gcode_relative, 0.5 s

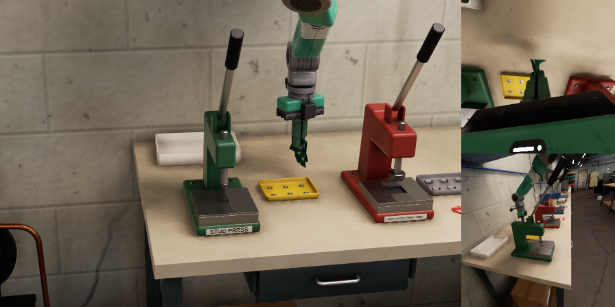R 403 288 92, 0 0 -100, 96 29 0, 3. Base. Camera -120 -1447 771, 18 91 -37, 98 -19 1

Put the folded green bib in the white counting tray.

G91 G1 X-61.3 Y76.0 Z-2.7 A0.6 B0.0 C-2.5 S0.0
